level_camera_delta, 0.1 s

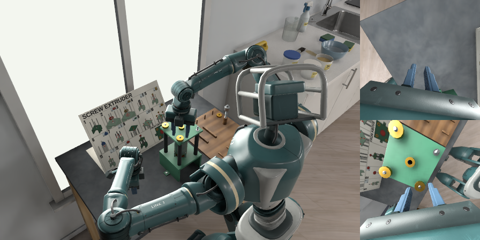R 20 816 806, 0 100 1, 98 0 -21, 42. L -164 1006 675, -1 100 1, -13 -1 99, 22. Base. Camera 1090, 1 68 73, 100 -2 0

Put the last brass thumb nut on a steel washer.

R510465519500499500500 L500500500 B500500500
